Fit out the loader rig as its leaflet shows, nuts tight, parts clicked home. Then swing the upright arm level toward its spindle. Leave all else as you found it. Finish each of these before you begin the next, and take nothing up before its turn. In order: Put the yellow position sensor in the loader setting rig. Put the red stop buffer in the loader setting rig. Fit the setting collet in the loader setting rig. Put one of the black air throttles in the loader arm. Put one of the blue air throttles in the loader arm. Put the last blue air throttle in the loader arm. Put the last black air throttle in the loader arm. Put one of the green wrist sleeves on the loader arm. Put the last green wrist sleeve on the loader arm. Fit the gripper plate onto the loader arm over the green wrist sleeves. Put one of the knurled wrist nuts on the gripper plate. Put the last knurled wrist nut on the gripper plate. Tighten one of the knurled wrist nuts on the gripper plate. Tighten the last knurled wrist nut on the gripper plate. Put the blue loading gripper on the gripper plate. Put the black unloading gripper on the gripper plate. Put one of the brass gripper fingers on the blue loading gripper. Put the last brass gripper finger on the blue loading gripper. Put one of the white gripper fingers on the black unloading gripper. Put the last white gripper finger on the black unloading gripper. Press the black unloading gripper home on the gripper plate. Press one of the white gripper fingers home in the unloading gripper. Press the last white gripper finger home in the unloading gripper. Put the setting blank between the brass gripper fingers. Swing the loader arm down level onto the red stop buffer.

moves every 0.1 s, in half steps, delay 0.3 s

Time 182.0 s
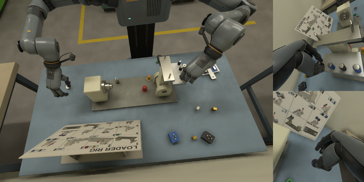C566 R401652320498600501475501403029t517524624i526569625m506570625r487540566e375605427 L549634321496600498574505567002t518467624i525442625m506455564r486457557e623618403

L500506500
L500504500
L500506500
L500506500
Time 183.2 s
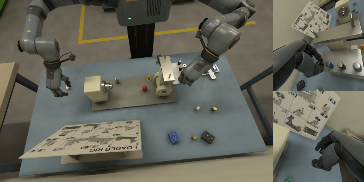C566 R401652320498600501475501403029t517524624i526569625m506570625r487540566e375605427 L548638321500600500575501567002t517467623i525442625m506455564r486457557e622619402

Lt503488496i499512496
Lt503486496i499513495
Lt503486496i499514495
hold
L501504498
hold
L501502498
L501500498
L501498498
L501496498
L501496498
L501494498
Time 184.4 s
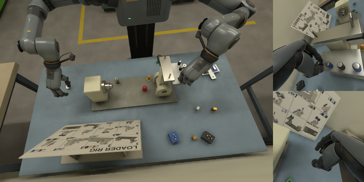C566 R401652320498600501475501403029t517524624i526569625m506570625r487540566e375605427 L548638321500600500575500567001t517466623i524443625m506455563r486457556e622619402

hold
hold
hold
L500500500
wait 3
L500500500
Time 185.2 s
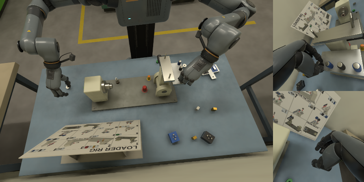C566 R401652320498600501475501403029t517524624i526569625m506570625r487540566e375605427 L548638321500600500575501567001t517466623i524443625m506455563r486457556e623618402

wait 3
Lt502490497i499509496
Lt501497499i500503499
Lt500501500i500499500
Lt500501500i500499500
Lt500502500i500498500
Lt500502500i500498500
Lt501506500i501493500m500501502r500501502
Lt501507500i501492500m500500506r500501505
Lm500500506r500502506
Lm500500506r500502506
Lm500500505r500501505
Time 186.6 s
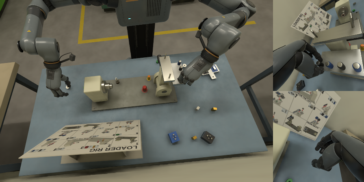C566 R401652320498600501475501403029t517524624i526569625m506570625r487540566e375605427 L548638321500600500575501567009t517472623i525436625m506456565r487458558e623618402

Li500499500m500501504
Lm500500503r500500502
Lr500500501
Lm500500501
